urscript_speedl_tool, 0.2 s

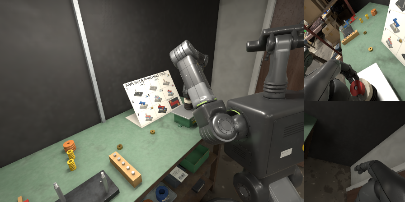R 770 219 969, 0 100 0, -31 0 95, 96, tips 15 -12 123, 23 106 124, 6 106 125, -10 40 67, -21 39 60. L 200 372 848, -1 100 0, 65 1 76, 30, tips 14 -23 124, 24 -67 125, 6 -68 125, -10 -43 56, -22 -42 51. Base. Camera 553, -3 42 91, 100 7 0

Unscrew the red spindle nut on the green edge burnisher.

speedl(in_tool([0.000, 0.000, 0.000, 0.00, 0.00, 0.00]), a=5) # right
rq_move(0) # right
set_thumb([0.000, 0.000, 0.000]) # right
set_index([0.000, 0.000, 0.000]) # right
set_middle([0.000, 0.000, 0.000]) # right
set_ring([0.000, 0.000, 0.000]) # right
set_little([0.000, 0.000, 0.000]) # right
speedl(in_tool([0.000, -0.002, 0.001, 0.01, 0.00, 0.74]), a=5) # left
rq_move(173) # left
set_thumb([-0.010, 0.055, 0.008]) # left
set_index([0.003, -0.021, 0.003]) # left
set_middle([0.000, -0.023, 0.004]) # left
set_ring([0.000, 0.000, 0.000]) # left
set_little([0.000, 0.000, 0.000]) # left
set_base([0.000, 0.000, 0.00])
